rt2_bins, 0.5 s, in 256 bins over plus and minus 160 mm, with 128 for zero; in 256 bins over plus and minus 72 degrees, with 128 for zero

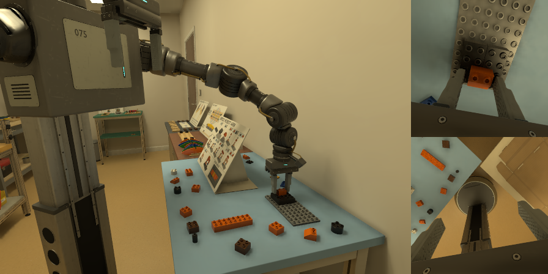R 363 -132 487, 0 0 -100, 0 -100 0, 110. L 619 305 44, 0 0 -100, -83 -56 0, 44. Camera 657 -508 439, -38 90 -23, 93 38 -3

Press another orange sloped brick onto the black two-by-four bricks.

0 128 128 128 128 128 128 0 123 115 154 128 128 123 154
